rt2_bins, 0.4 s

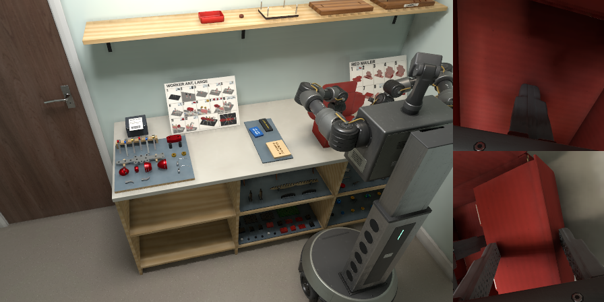R 484 -154 881, 31 36 -88, -4 -92 -39, 69. L 495 -25 816, 0 -14 -99, 100 -4 1, 0. Base. Camera -801 983 2037, 72 -20 -66, -27 -96 0

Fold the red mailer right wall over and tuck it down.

0 129 129 120 114 129 128 109 128 128 128 128 128 128 255 128 128 128
